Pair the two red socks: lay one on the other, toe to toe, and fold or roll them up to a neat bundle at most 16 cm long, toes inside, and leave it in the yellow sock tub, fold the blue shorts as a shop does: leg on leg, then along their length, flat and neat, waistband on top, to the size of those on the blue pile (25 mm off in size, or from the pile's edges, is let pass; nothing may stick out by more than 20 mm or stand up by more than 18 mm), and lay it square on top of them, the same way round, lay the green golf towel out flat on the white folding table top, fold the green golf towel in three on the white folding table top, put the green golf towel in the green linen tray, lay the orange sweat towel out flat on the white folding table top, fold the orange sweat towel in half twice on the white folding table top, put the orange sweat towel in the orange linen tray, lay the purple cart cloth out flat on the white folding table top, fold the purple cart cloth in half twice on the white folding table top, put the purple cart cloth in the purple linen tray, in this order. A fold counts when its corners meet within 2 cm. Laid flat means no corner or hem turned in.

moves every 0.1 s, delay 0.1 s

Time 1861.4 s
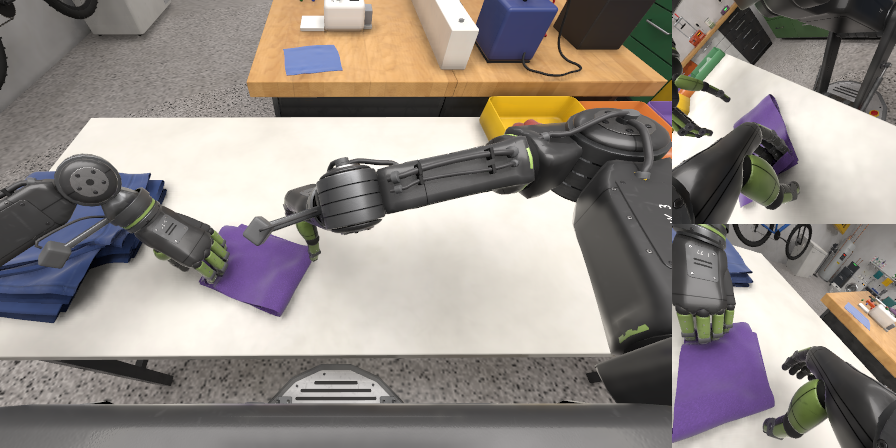C555 R487606321493600495452501588074t515503625i521593626m504593625r488592622l473593608e579554315 L438619309490599503405489528041t515481624i521425626m504425625r487425622l473423609e375571260 E500555

R486496510499486500500t500503500i500495500m500495500 Li500502500
R484496508499486500500t500505500i500496500m500499500r500496500l500497501
R483499505499486499500t500503500i500495500m500496500r500497500l500497500
R482498503500487499500t500504500i500498500m500499500r500496500l500495500
R481499501499487499500t500509500i500495501m500496500r500496500 Li501500500m500499500
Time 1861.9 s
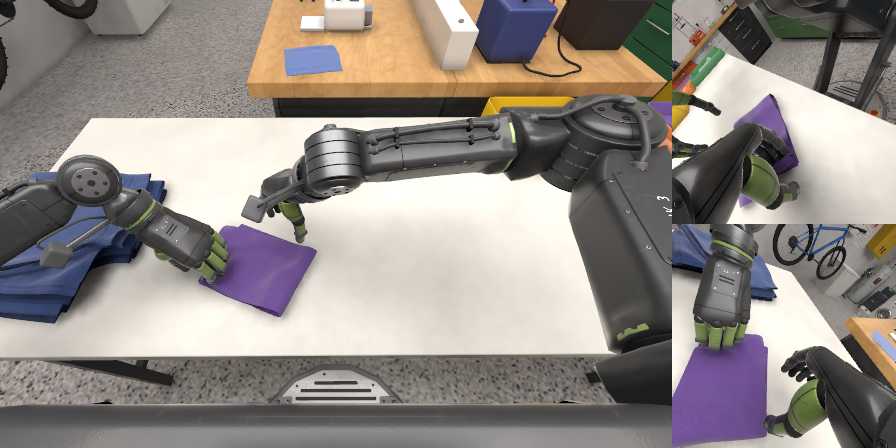C555 R478605327496600492431504572066t515507625i521587625m504589625r488586622l473588609e574551316 L438620309489599503405489528039t515481624i521427626m504427625r487425622l473423609e375570260 E500555

R481500500499487500500t500504500i500494500m500495500r500495500l500496500
R479501499499487500500t500504500m500495500 Li500499500
R478502499499488499500t500503500i500496500m500495500r500495500l500495500
R475503499499488498500i500496500m500495500
R474504499498488498500t500504500i500495500m500495500r499496500l500496500
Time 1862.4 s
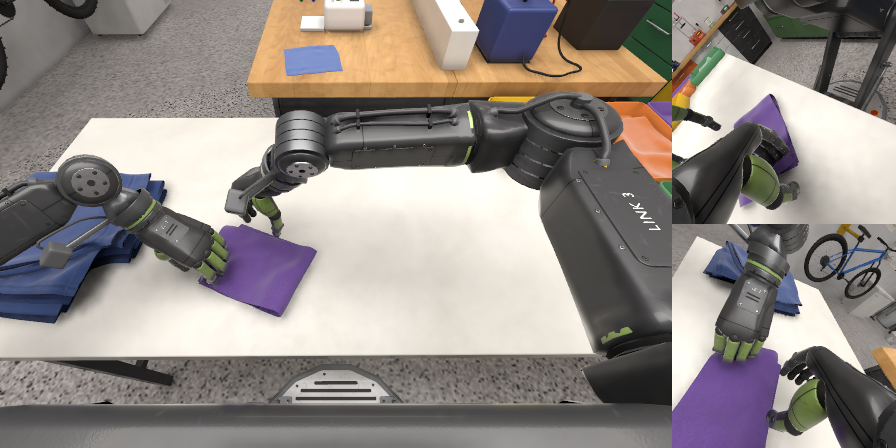C555 R467606327501599489415507553052t515514625i521580625m504582625r488580622l473582609e564551317 L438620309489599503405489528039t515481624i521427625m504426625r487425622l473423609e375570260 E500555

R476504499498489499500t500503500m500495500 Li500499500m500499501
R480504499499491499500t500503500i500498500m500499500r500497500l500498500
R486503498499494499500t500509499i500496500m500498500
R491501498500496500500t500503500i500498500 Li500499500m500499500
Rt500508499i500495500m500496500
